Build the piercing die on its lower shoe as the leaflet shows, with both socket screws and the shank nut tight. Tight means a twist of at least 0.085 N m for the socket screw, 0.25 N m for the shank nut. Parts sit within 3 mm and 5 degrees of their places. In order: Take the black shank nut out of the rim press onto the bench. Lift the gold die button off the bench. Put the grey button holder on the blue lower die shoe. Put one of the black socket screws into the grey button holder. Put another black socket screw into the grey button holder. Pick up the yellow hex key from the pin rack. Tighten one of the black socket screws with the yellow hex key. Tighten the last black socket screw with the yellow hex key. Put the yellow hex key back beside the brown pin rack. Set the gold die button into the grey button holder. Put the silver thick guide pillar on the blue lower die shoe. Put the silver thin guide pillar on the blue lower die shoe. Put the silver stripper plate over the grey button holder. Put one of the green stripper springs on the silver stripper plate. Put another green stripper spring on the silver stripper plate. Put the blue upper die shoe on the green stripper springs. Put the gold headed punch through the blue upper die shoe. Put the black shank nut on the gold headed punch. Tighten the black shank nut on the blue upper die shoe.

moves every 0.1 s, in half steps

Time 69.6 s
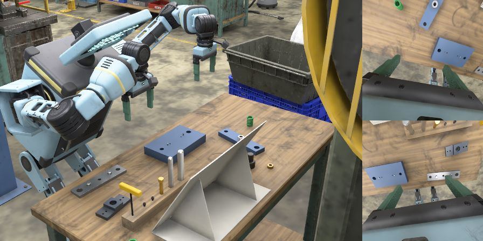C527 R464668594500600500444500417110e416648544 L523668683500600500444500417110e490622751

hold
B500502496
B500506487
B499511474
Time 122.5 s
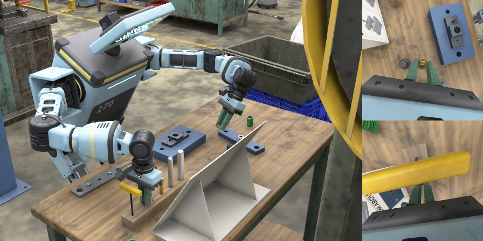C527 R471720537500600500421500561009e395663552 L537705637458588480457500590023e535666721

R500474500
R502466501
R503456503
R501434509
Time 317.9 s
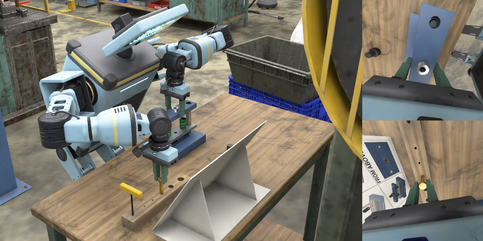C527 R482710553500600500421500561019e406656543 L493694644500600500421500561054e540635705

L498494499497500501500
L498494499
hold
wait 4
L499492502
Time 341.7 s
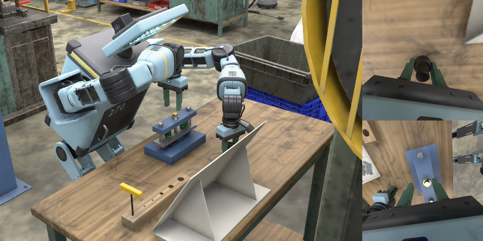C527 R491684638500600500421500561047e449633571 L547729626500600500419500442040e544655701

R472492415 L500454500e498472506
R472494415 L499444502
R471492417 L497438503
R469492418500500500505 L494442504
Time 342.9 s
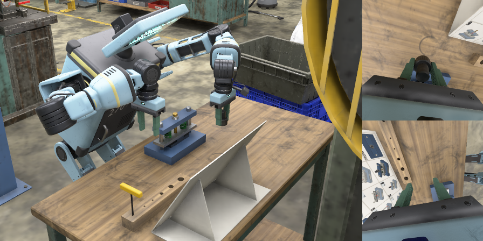C527 R471680579500600500421500561055e405646545 L538694631501600499441500419040e541635708

R475504414499500502495e447516491 L466462514501470503500e488468513
R475504414 L463468515500470500500
R474504416 L464474513500470500500
R476504417 L467478512500470500500
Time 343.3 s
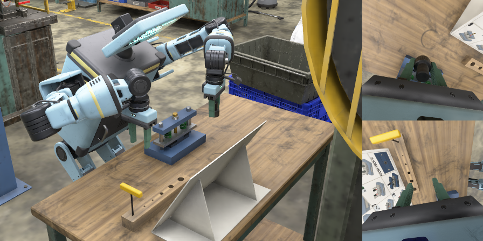C527 R465681560500600500421500561050e394650543 L530687634500600500462500408040e539629711

R480502427 L465482512500470500500
R481502440 L463484511500470500500
R485502457 L462486513500470500500
R491502470 L460490514501470503500
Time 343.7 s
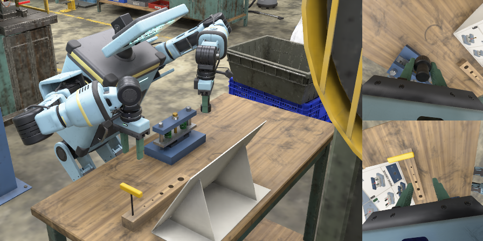C527 R462681547500600500421500561050e389652543 L523684636500600500482500402040e537624712

R495500485 L461490512499470502500e501498503
L461490512500470500500e506508500
L461492512500470500500e503506499
R500502500 L461494512500470500500
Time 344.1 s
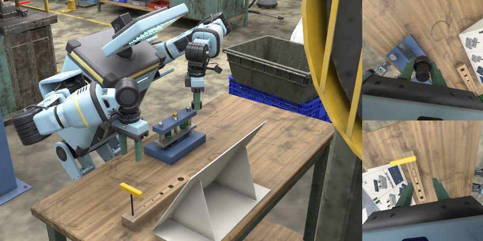C527 R461681544500600500421500561050e389653543 L513683640500600500508500400040e537624713

L456494512500470500500e497498497
L452496511500470500500e501504492
L452502511499470502500
L452502511499470502500
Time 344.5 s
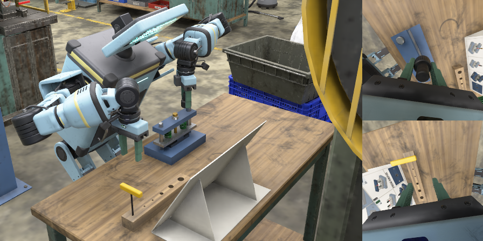C527 R461681544500600500421500561050e389652543 L504682642500600499528499404040e536624712

L454506512502470501500
L455510510502472501500
L469520507500482500500
L483526504500492500500
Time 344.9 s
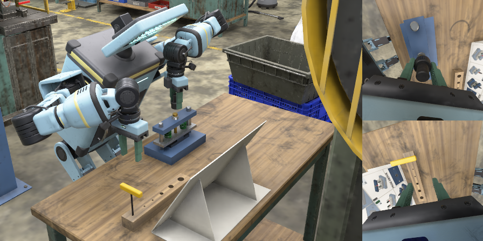C527 R461681544500600500421500561050e389653543 L494684644500600500548500412040e534621709

L493524501
L498518499
hold
hold
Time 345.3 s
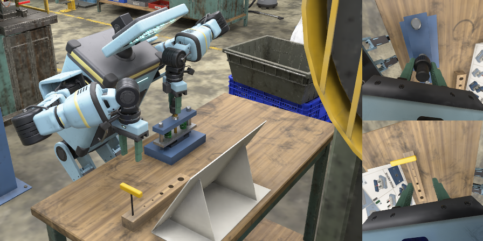C527 R461681544500600500421500561050e389653543 L493689644500600500549500413040e534622708

L500498500
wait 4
L502500501
L502502501
L502504501
L500504500
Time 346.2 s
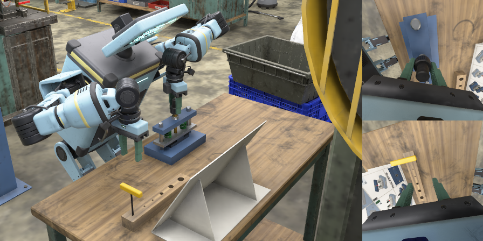C527 R461681544500600500421500561050e389653543 L493690645500600500549500413040e535623708

L500504500
L498504499
L498504499
L500504500
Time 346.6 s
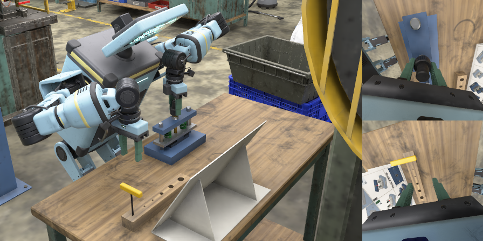C527 R461681544500600500421500561050e389653543 L493691644500600500549500413040e535623708

L500504500
L500504500
L500504500
L500504500
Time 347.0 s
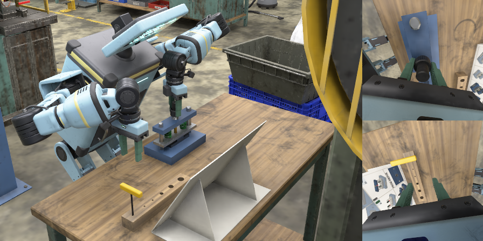C527 R461681544500600500421500561050e389653543 L493693644500600500549500413040e535624707

L499504502
hold
L502502501
hold
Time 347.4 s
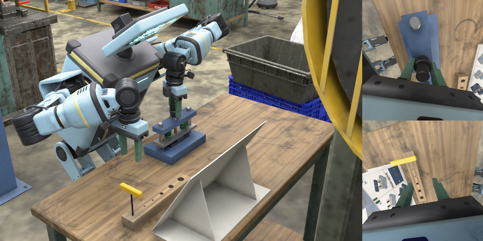C527 R461681544500600500421500561050e389653543 L493694645500600500549500413040e535624707

L502502501
hold
L502502501
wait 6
L502502501500526500500e502504501
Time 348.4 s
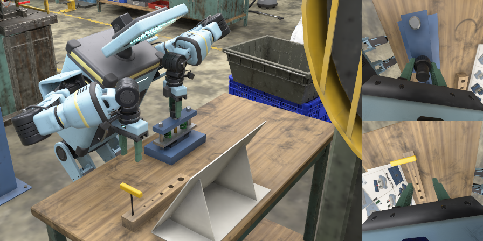C527 R461681544500600500421500561050e389653543 L493694644500600500547500412040e535624707

Re497494501 L502502501500556500500
L502502501500580500500
L502502501500598500500
L502502501500604500500
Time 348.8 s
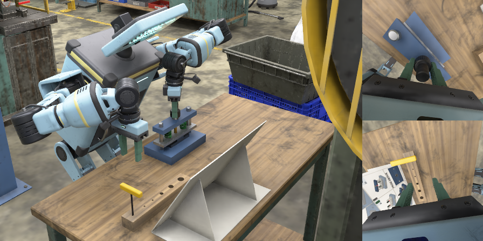C527 R461681544500600500421500561050e388652543 L493694645500600500484500401040e538629706

L502502501500604500500e512530496
L502502501500606500500
L502500501500608500500
L502500501500606500500e510526496
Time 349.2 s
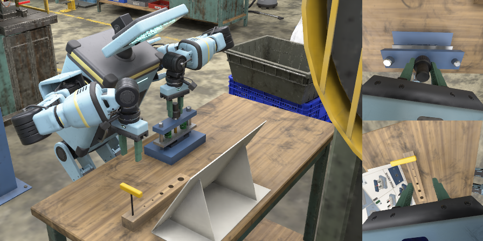C527 R461681544500600500421500561050e388652543 L493694644500600500424500435040e541636705

L503500499500606500500
L502500501500604500500
L502500501498606499500e507526494
L502500501498606499500
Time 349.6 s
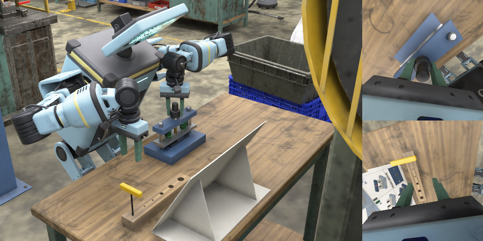C527 R461681544500600500421500561050e388652543 L493694644500600500402500520040e542642704

L502500501500604500500
L500500500500604500500e503522493
L500500500500606500500
L500500500498606499500
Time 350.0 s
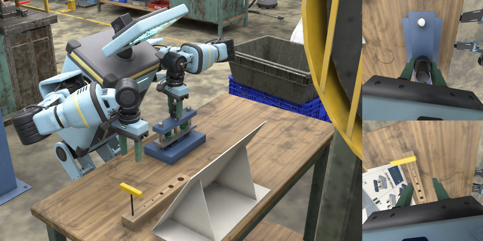C527 R461681544500600500421500561050e388652543 L493694644500600500447500585040e544647702

L502500501498606499500e502522494
L502500501500606500500
L502500501498606499500e502520494
L502500501498604499500
